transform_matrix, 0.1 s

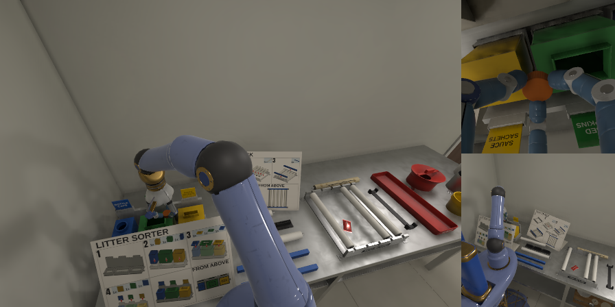R 497 267 216, 0 -1 -100, 70 72 0, 24, tips 0 -20 146, 17 9 146, -18 10 146. Base. Camera 23 133 827, 77 -18 -61, -23 -97 0
matrix: -0.715 0.699 0.002 0.497 0.699 0.715 -0.006 0.267 -0.006 -0.003 -1.000 0.216; gripper: 0.024; thumb: 0.000 -0.020 0.146; index: 0.017 0.009 0.146; middle: -0.018 0.010 0.146
base: 0.000 0.000 0.000

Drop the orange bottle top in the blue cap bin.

matrix: -0.715 0.699 0.002 0.497 0.699 0.715 -0.005 0.266 -0.005 -0.003 -1.000 0.216; gripper: 0.010; thumb: 0.000 -0.010 0.142; index: 0.002 0.004 0.139; middle: -0.002 0.002 0.138
base: 0.000 0.015 0.000
